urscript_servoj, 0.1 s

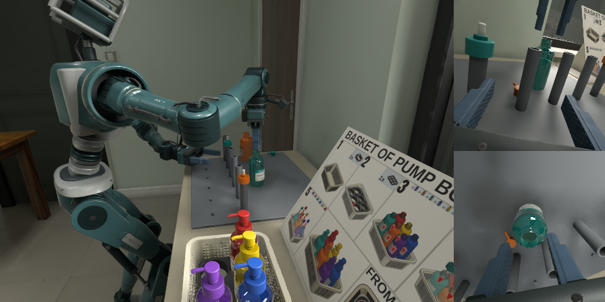R joints 57 73 -45 106 -95 105 73, 409 -400 975, 0 0 -100, -71 -71 0, 42. L joints 40 8 -95 101 -51 -37 -89, 339 -227 895, 51 -86 0, -86 -51 0, 80. Torso joints 378. Base. Camera -114 -1010 1241, 52 78 -34, 82 -57 -4
servoj([0.9938, 1.2783, -0.7903, 1.8501, -1.6623, 1.8249, 1.2814]) # right
rq_move(158) # right
servoj([0.7061, 0.1332, -1.6591, 1.7585, -0.8924, -0.6424, -1.5529]) # left
rq_move(68) # left
set_torso([0.378])
set_base([0.000, 0.000, 0.0000])

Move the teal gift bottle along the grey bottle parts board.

sync()
